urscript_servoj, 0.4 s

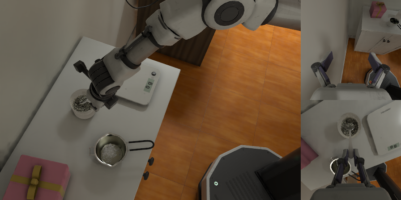R joints 112 20 70 -30 -37 -108, 651 -467 147, 6 -21 -98, -93 -37 3, 15. L joints 138 38 112 86 -22 28, 604 314 284, 59 -52 -62, -63 -77 4, 96. Torso joints 760. Camera 764 -58 963, -29 -39 -88, -90 43 10
servoj([1.9576, 0.3455, 1.2222, -0.5207, -0.6505, -1.8787]) # right
rq_move(216) # right
servoj([2.4134, 0.6605, 1.9479, 1.4977, -0.3794, 0.4848]) # left
rq_move(0) # left
set_torso([0.760])

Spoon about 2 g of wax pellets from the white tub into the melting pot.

servoj([1.9505, 0.3601, 1.1859, -0.4371, -0.6853, -1.9727]) # right
rq_move(254) # right
servoj([2.4139, 0.6601, 1.9486, 1.4993, -0.3788, 0.4836]) # left
